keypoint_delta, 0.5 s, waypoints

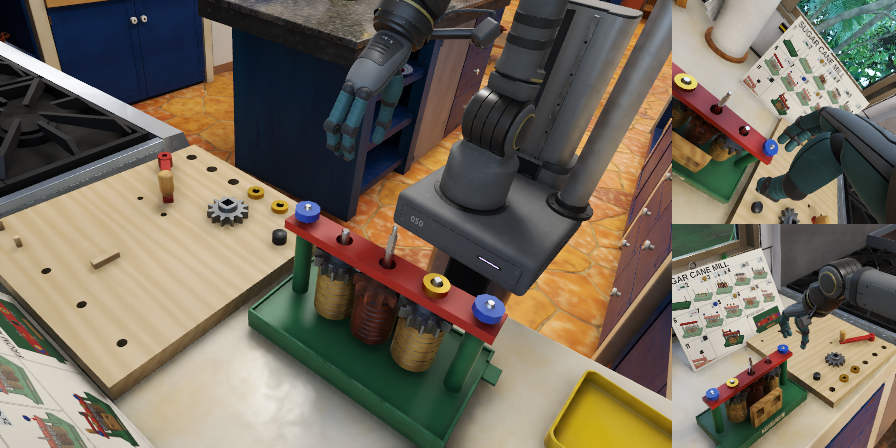R 58 237 465, 0 100 0, -67 0 -74, 45, tips 13 11 104, 18 68 105, 3 68 106. Base. Camera 471, 7 61 79, 99 -11 0

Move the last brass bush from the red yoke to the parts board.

R573515385492499500509499498t500500500i500500500 B500500500
